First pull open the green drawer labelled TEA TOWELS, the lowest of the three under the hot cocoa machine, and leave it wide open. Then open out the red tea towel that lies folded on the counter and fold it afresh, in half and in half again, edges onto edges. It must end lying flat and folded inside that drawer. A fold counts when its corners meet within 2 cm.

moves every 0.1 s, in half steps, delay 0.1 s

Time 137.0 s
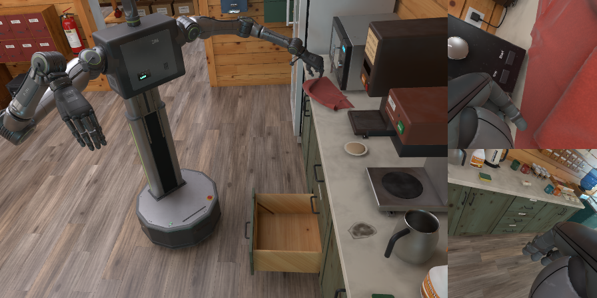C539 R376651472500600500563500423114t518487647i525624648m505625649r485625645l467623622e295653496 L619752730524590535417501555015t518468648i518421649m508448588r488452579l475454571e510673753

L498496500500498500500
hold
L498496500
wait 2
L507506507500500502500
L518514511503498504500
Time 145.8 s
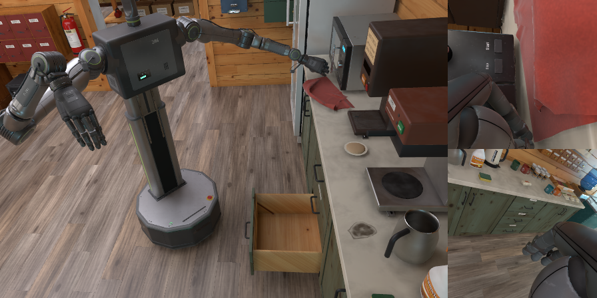C539 R376651472500600500563500423114t518487647i525624648m505625649r485625645l467623622e295653496 L635757741563566541440507580000t517454648i521441649m508448585r488452576l475453568e510688746

Li500498501m500500501
Lt501496499l501500501
hold
Lt501495498i501501499m500500499r500500499l500500499
Lt501496498i500501499
Lt501504499i499492501m500501500r500499500l501500500
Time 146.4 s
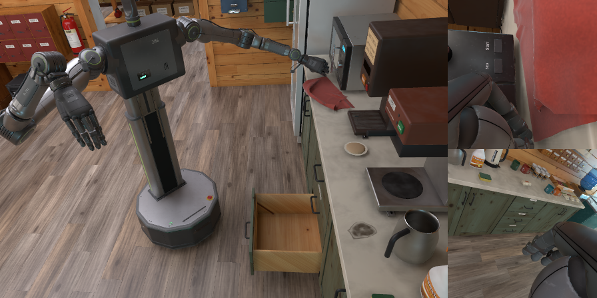C539 R376651472500600500563500423114t518487647i525624648m505625649r485625645l467623622e295653496 L635757741563566541440507580000t517453648i521440649m508448585r488452576l474453569e510688746

Lt500513500i498482501m500500502r500500502l501500502
Lt500517500i497478502m500500503
Lt500513500i498482500r500500502l500500502
Li499493499r500500501
Lt501501500
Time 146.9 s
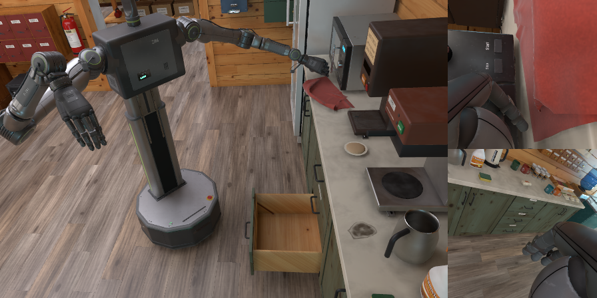C539 R376651472500600500563500423114t518487647i525624648m505625649r485625645l467623622e295653496 L635757741563566541440507580019t517470647i518418651m508448588r488452578l475453571e510688746

hold
Lt500499501
hold
Lt500499500
hold
L494492501
L488482502
L482470503
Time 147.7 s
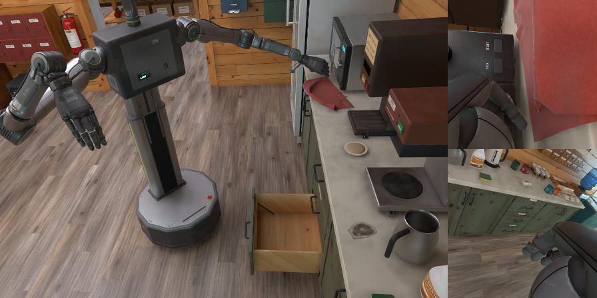C539 R376651472500600500563500423114t518487647i525624648m505625649r485625645l467623622e295653496 L635757741563566541440507580017t518469648i518419650m508448588r488452578l475453571e510687746

L475462499498500500500t500499500
L473458495496500501500
L471458489494500503500
L465458478491498508500
L459454465486498513500
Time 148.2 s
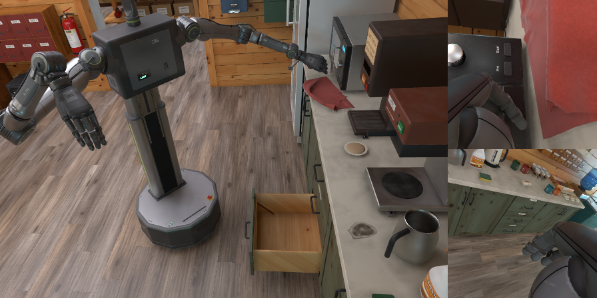C539 R376651472500600500563500423114t518487647i525624648m505625649r485625645l467623622e295653496 L631751741562568540440508580017t518468648i518419650m508448588r488452578l475453571e507679754

L452452452483496516500
L450446428477496519500
L453446403472496522500
L468452378469496520500
L486462362471496518500
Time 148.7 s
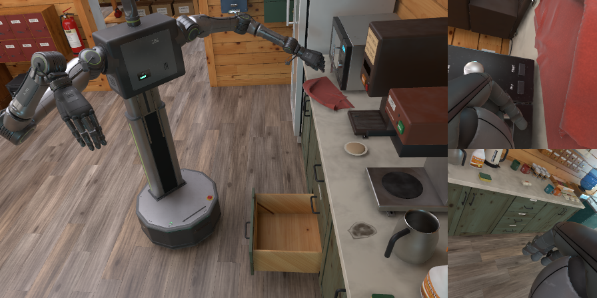C539 R376651472500600500563500423114t518487647i525624648m505625649r485625645l467623622e295653496 L624743731555577533438511578017t518468648i518419650m508448588r488452578l475453571e507667759

L501470357474496515500
L510474362476498513500
L510480384480498512500
L507484409485500507500
L503488442491500504500
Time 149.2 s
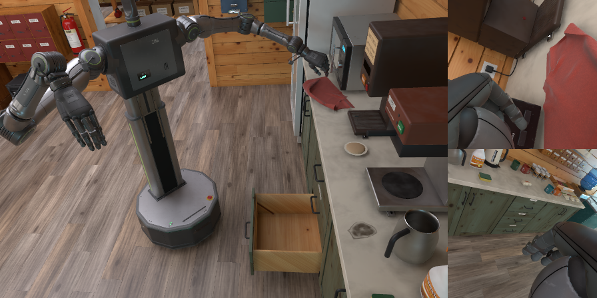C539 R376651472500600500563500423114t518487647i525624648m505625649r485625645l467623622e295653496 L623738703545587519434517573017t518468648i518419650m508448588r488452578l475453571e513670751

hold
hold
L497496496498500500500
hold
hold
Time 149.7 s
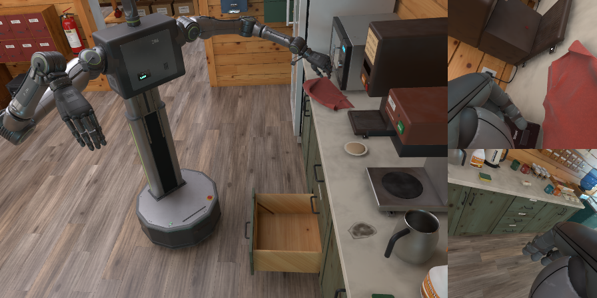C539 R376651472500600500563500423114t518487647i525624648m505625649r485625645l467623622e295653496 L624737697544588517434519573017t518468648i518419650m508448588r488452578l475453571e514672750

L512492488500492502500t500502501i499498500
L527486472503484506500t500505501i499494500
L546478454506474509500t500506500
L558472442508468511500
L563470435509464513500
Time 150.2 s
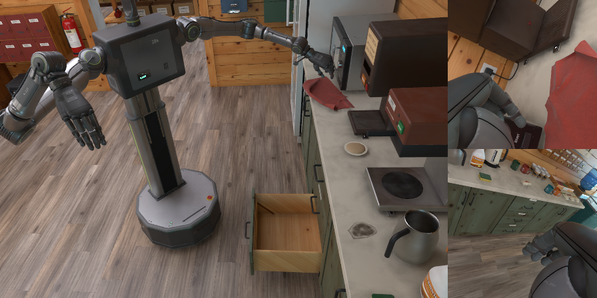C539 R376651472500600500563500423114t518487647i525624648m505625649r485625645l467623622e295653496 L628736693539590521428516567024t518473648i518414650m508448588r488452578l475453571e519677741

L565468435509462513500
L565466435509462513500
L561468437510464512500
L559468438510464510500
L553472445508468511500
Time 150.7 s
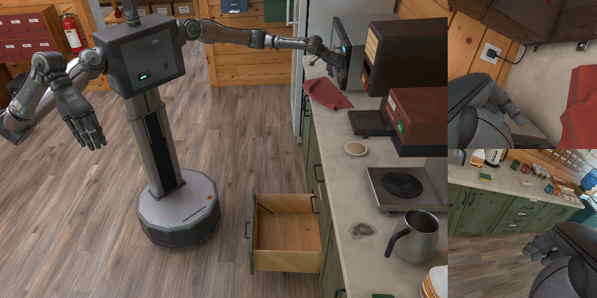C539 R376651472500600500563500423114t518487647i525624648m505625649r485625645l467623622e295653496 L641731682524591534413506548026t518475648i518413650m508448588r488452578l475453571e531683713

L544478453508474509500
L528484466505482505500
hold
hold
L498494500
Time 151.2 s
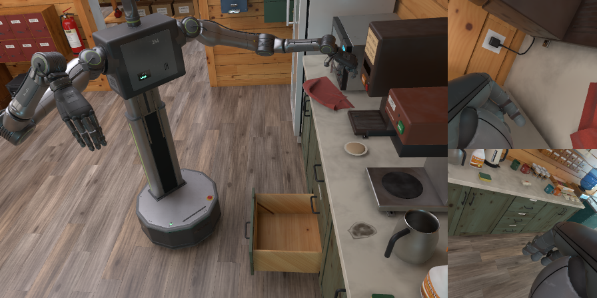C539 R376651471500600500563500423114t518487647i525624648m505625649r485625645l467623622e295653496 L648728674514591539407499535026t518475648i518413650m508448588r488452578l475453571e537681696

hold
hold
hold
hold
R496500501 L496498501
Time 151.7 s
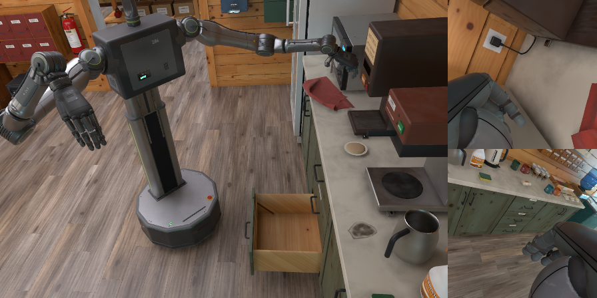C539 R376651472500600500563500422114t518487647i525624648m505625649r485625645l467623622e295653496 L648727674515591540406500535026t518475648i518413650m508448588r488452578l475453571e537681695

R496510503e509518496 L496508503e502510489
R496526503e509534496 L496524503e502526489
R496546501e508552498 L496544503e502542487
R496562501e504564499 L498560500e501554485
R496566501e504568499 L498564500e502558487
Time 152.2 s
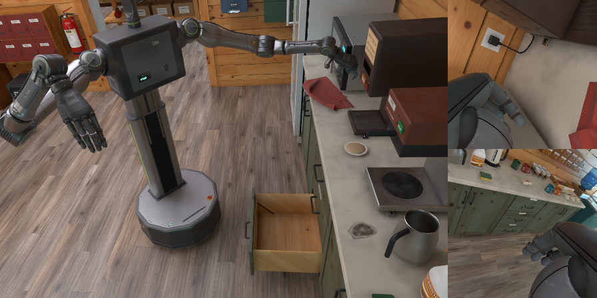C539 R376655472500600500563500423114t518487647i525624648m505625649r485625645l467623622e294658496 L648732675515591540406500535026t518475648i518413650m508448588r488452578l475453571e537686695

R496562501e506568499 L496560501e502560489
R496560501e507566497 L496556501e502558491
R496554501e509564496 L496552501e502556491
R496554501e509562496 L496552501e502554491
R496552501e509560496 L496550501e502554489
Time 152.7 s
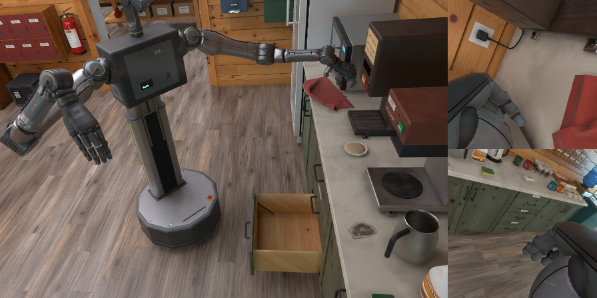C539 R376667472500600500563500423114t518487647i525624648m505625649r485625645l467623622e294668496 L648743674515591540406500535026t518475648i518413650m508448588r488452578l475453571e537695694

R496550501e511560496 L496548501e502552491
R496540501e515554493 L496538501e503550493
R496526501e515540493 Le503534493
hold
L498500500
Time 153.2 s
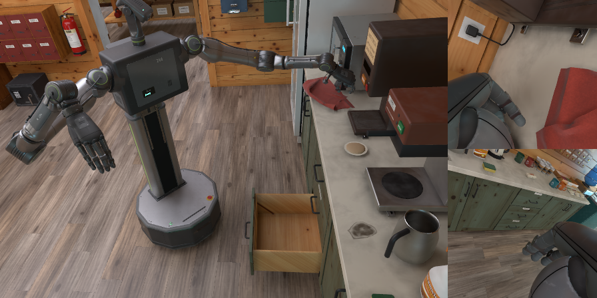C539 R376676472500600500563500422114t518487647i525624648m505625649r485625645l467623622e295678496 L648752674514591540406500535026t518475648i518413650m508448588r488452578l475453571e537705695

R496500503
hold
hold
hold
L496512503500500502500
L497522505503500504500
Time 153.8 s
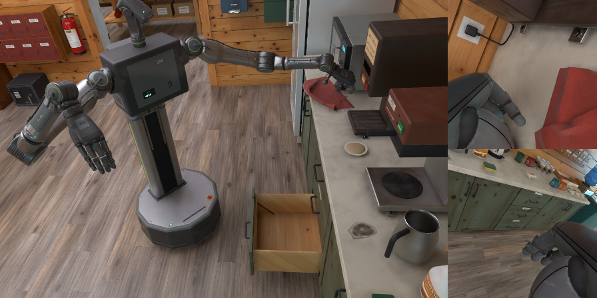C539 R376676472500600500563500423114t518487647i525624648m505625649r485625645l467623622e295678496 L648752674514591540406500535026t518475648i518413650m508448588r488452578l475453571e537705695

L495530505
L496528503503498504500
L496524503
L496518503
L496510503500500500500
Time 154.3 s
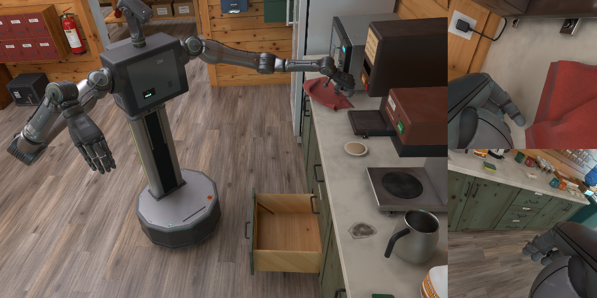C539 R376676472500600500563500423114t518487647i525624648m505625649r485625645l467623622e295678496 L648758675512590541406497534026t518475648i517413650m508448588r488452578l475453571e537706691

hold
Li500501499
Li501501499
L496504501i501502499
Li501502500
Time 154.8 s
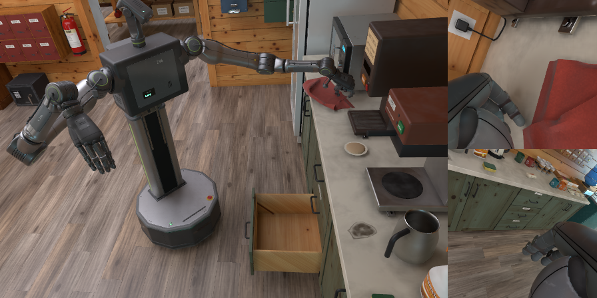C539 R376676472500600500563500423114t518487647i525624648m505625649r485625645l467623622e295678496 L648758675513590541406498534026t518475648i517413649m508448588r488452578l475453571e537707692

Li501503500
hold
Lt501499500i501502500
L494504503t500495500i500504500
L493504503t500492500i500508500
L489504504501500504500t500496500i501510500
Lt500496500i501506500
L487504507t500497500i501506500
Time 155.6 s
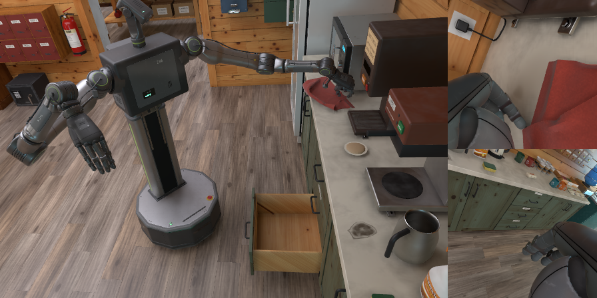C539 R376676472500600500563500423114t518487647i525624648m505625649r485625645l467623622e295678496 L647758675512590541406497535017t518468648i517419649m508448588r488452578l475453571e537707692

L487504507t500499500i501503500
L487504507t500495499i501509498m500500499r500500499l500500499
L489504506t501489497i503516496m500500496r500500496l500500497
L491504506t501485496i503519495l501500497
Lm500500496r500500496l501499497
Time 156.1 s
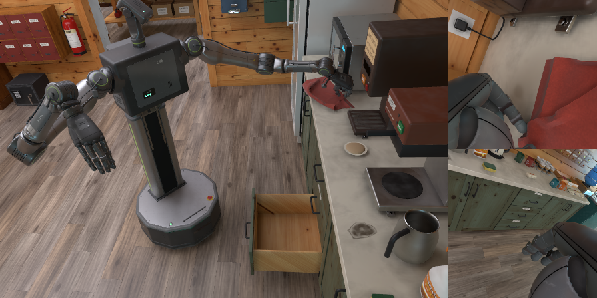C539 R376676472500600500563500423114t518487647i525624648m505625649r485625645l467623622e295678496 L646759675512590541406497534000t519457645i520433646m508448585r488452575l475453568e536708694

Lm500500496r500500497l501499497
Lt500499500i500501500m500500496r500500497l501499497
Lt500502501i500498501m500500496r500499497l500499497
Lt499504502i499497502m500500496r500499497l500500497
Lt499504502i499496502m500499497l500499498
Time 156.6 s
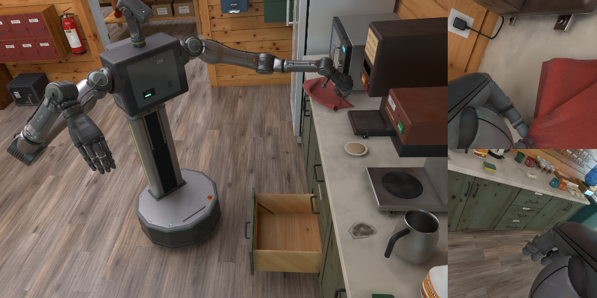C539 R376676472500600500563500423114t518487647i525624648m505625649r485625645l467623622e295678496 L646759676511590541406496534000t519456646i520435646m508448579r489451571l475452564e536708694

Lt499504501m499500500r499499499
Lt500502501i499496502m499500503r499499501l500500502
Lt500499500i499497501m500501504r500500503l500501503
Lt500494499i500502500
Lt501488497i501508498m500500499r500500499l501500500
Lt501488496i501510497m500499497r500499497l501499497
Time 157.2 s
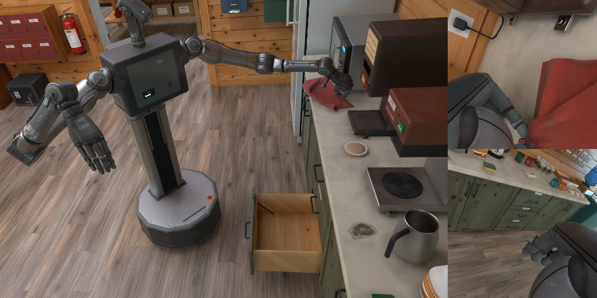C539 R376676472500600500563500423114t518487647i525624648m505625649r485625645l467623622e295678496 L645759676511590541406496534000t518457647i520435647m508448581r488451572l474452565e536708694

Lt501490497i502510497m500500496
Lt501489496m500500497r500499497l500499497
Lm500499497
Li501510496r499499498
Lm500499498
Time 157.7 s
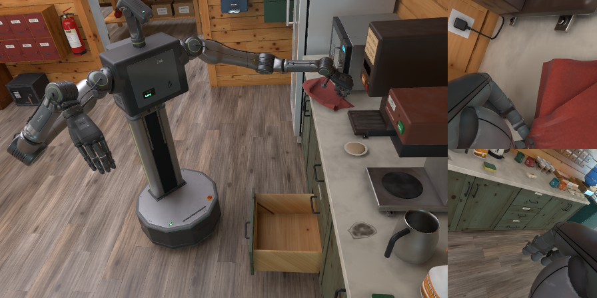C539 R376676472500600500563500423114t518487647i525624648m505625649r485625645l467623622e295678496 L646758676512590541406496534000t518454646i520437647m508447575r488449567l474451561e536708694

L494492499
L491482498r500499499
L491470496
L491462494t501491497i501508497l500499499
L491460494t501496499i501503499
L490464492t500497500i500502500
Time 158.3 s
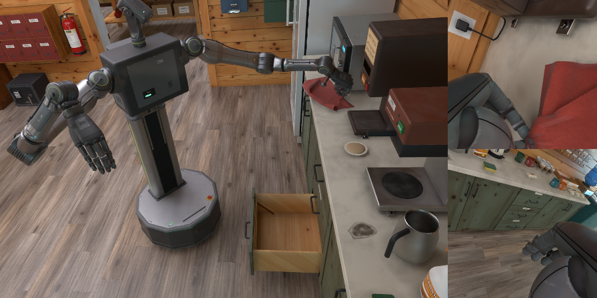C539 R376676472500600500563500423114t518487647i525624648m505625649r485625645l467623622e295678496 L645755675511590541406496534000t518454646i520436648m508446575r488449567l474450561e536707696

L491472496l501501500
Lm500500501l501501501
Lt501496499i501504499r500500501
Lt501495499
L498496500
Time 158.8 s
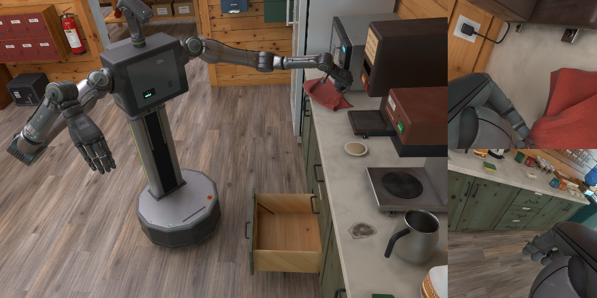C539 R376676472500600500563500423114t518487647i525624648m505625649r485625645l467623622e295678496 L644751674511590541406496534000t518454647i520436648m508446575r488449568l474451561e536706697

Li500504499
Li500505498
Lt500495498
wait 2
L496498501i501505499
L500508502
L505520503
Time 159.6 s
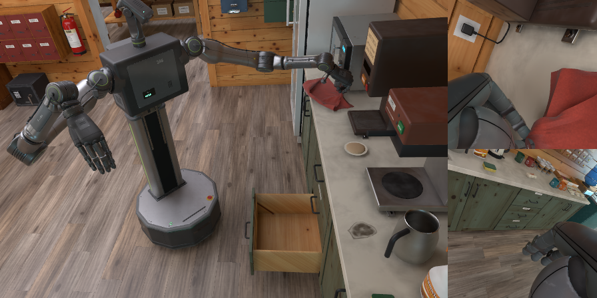C539 R376676472500600500563500423114t518487647i525624648m505625649r485625645l467623622e295678496 L644751674511590541406496534000t518454647i520436649m508446576r488449568l474451561e536706697

L507528505
L509528504
L505520503
L503510504
hold
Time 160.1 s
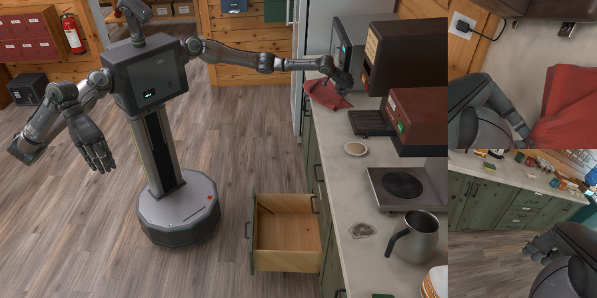C539 R376676472500600500563500423114t518487647i525624648m505625649r485625645l467623622e295678496 L646756674511590541406496534000t518454647i520437649m508446576r488449568l474451561e537707694

hold
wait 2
Lt500496499i500503499m500501501r500501501l500500501
Lt500504500i499494500m500502505r500501502l501502503
Lt500513501i498485501m500502508r500502504l501502507
Lt500515501i498483501m500501505r500502508l501502508
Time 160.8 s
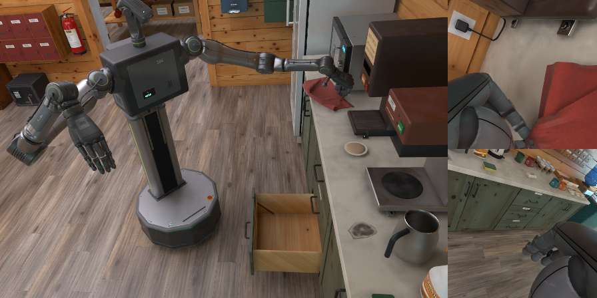C539 R376676472500600500563500423114t518487647i525624648m505625649r485625645l467623622e295678496 L646757675511590541406496534000t518456647i519434649m508448579r488450569l474452563e537707694

Lm500500503
Lt500505500m499500503r500501506l500500502
Lr500500503l500500501
Lm500500503r500500502
Lm500500503
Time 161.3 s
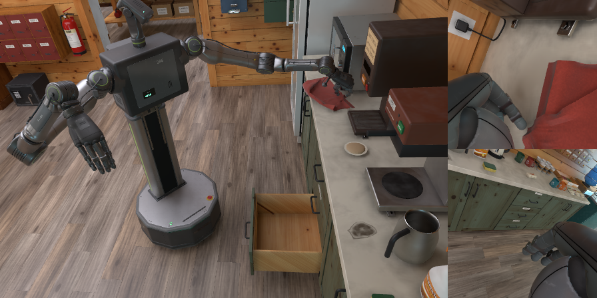C539 R376676472500600500563500423114t518487647i525624648m505625649r485625645l467623622e295678496 L646757675511590541406496534018t518470648i518419650m507449585r488452578l474453570e537707694

hold
hold
Lm500499501
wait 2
L493492497
L489486494
L484478489
L481474487
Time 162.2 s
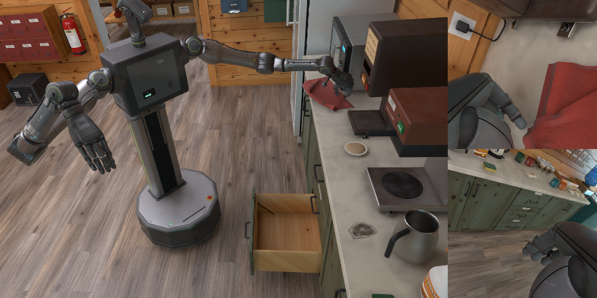C539 R376676472500600500563500423114t518487647i525624648m505625649r485625645l467623622e295678496 L645755674511590541406496534019t518470648i518418650m508448588r488452579l474453571e536707695

L481472485
L481474485
L484480489
L488486492
hold
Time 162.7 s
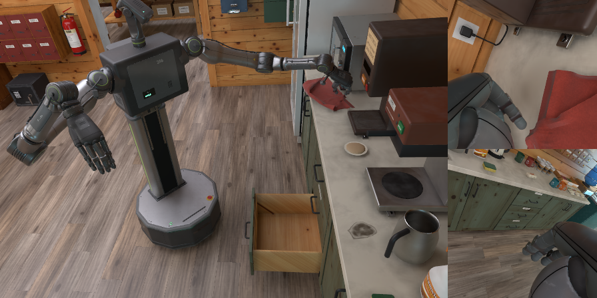C539 R376676472500600500563500423114t518487647i525624648m505625649r485625645l467623622e295678496 L642751671511590541406496534019t518470648i518418650m508448588r488452579l474453571e536707697

hold
L496496501
hold
hold
L490498492498508500500
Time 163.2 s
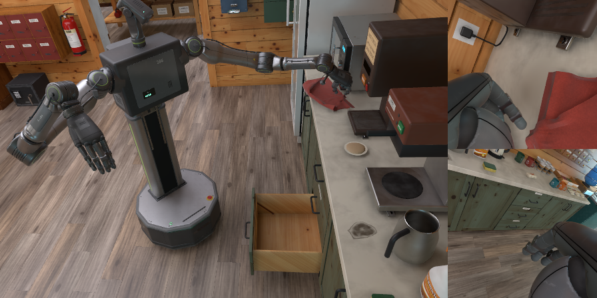C539 R376676472500600500563500423114t518487647i525624648m505625649r485625645l467623622e295678496 L642751671511590541406496534019t518470648i518418650m508448588r488452579l474453571e536707697

L484500483498518498500
L479502474498526498500
L474504470498530498500
L473504466496532499500
L473506466496532499500
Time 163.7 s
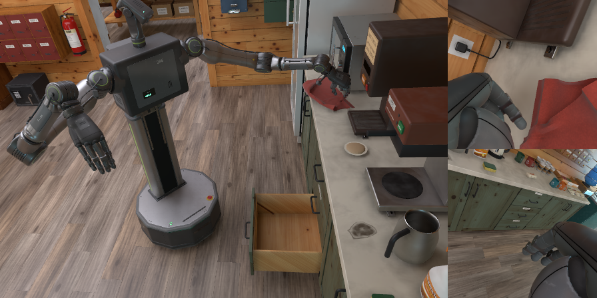C539 R376676472500600500563500423114t518487647i525624648m505625649r485625645l467623622e295678496 L639752666518591538412497548019t518470648i518418650m508448588r488452579l474453571e534709702

L476510472496526499500
L482514479498520498500
L488520488498512498500
L493524495
L496526499
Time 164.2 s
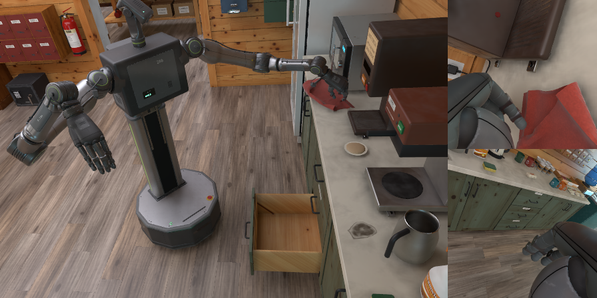C539 R376676472500600500563500423114t518487647i525624648m505625649r485625645l467623622e295678496 L636755662523591534419499559019t518470648i518418650m508448588r488452579l474453571e532711705

L496524499
hold
L496508501
hold
hold
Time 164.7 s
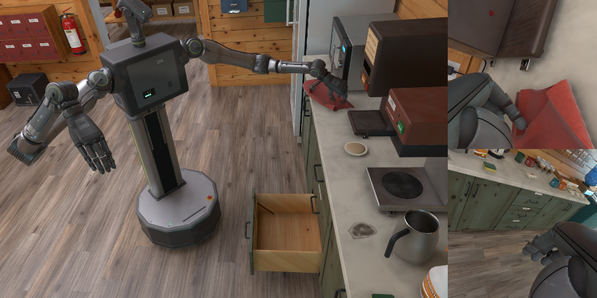C539 R376676472500600500563500423114t518487647i525624648m505625649r485625645l467623622e295678496 L636758662524591533420499560019t518470648i518418650m508448588r488452579l474453571e531713705

hold
L496502503t500498500i500504500
L495502505t500495500i501507500
L493502505t500495500
L491502508t500495500i501509499
L491502508t500496500i501509499
L491502508t500496500
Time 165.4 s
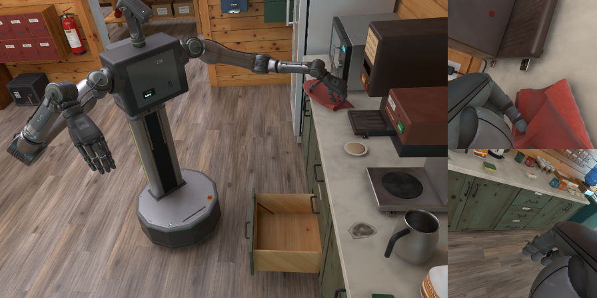C539 R376676472500600500563500423114t518487647i525624648m505625649r485625645l467623622e295678496 L636758662524591533420500560010t518464648i518425650m508448588r488452579l474453571e531714706

L491502508t500496500i501507500
L491502508t500495500i501506500
L489502508t500495500i501507500
L489502508t500495500i501509499
L490502510t500495500i501509499
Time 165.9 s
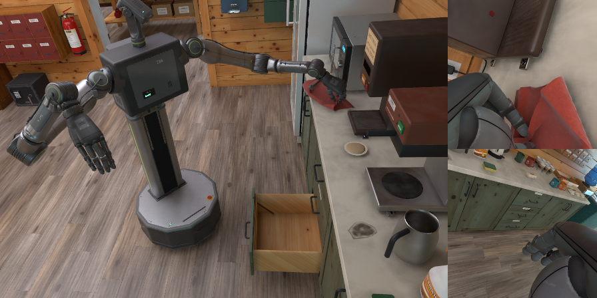C539 R376676472500600500563500423114t518487647i525624648m505625649r485625645l467623622e295678496 L634758663524591533420500560000t518457648i519431651m508448588r488452579l474453571e530714708

Lt500495500i502509498
L492502510t500495500i501508498
L491502508t500494499
Lt500493499
L495500505i501506498
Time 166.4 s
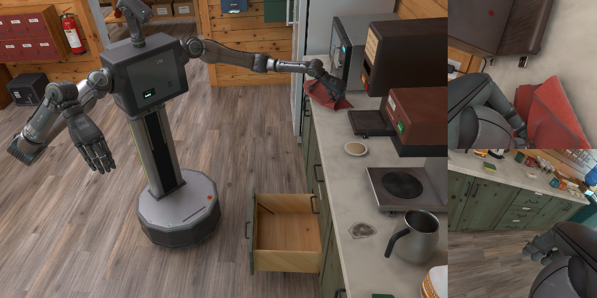C539 R376676472500600500563500423114t518487647i525624648m505625649r485625645l467623622e295678496 L633758664524591533420499560000t518454649i519436650m508448588r488452579l474453571e530714710

L494490501t501488496i502512496m500500497r500500498l501500498
L494480499t502482493i503519493m500500496r500500496l501500497
L491470496t502479492i504520492m500500496
L491464494t501483495i502514495m500500496r500500496l501499497
L488462492t502485496i502509497m500500496r500500497l501499497
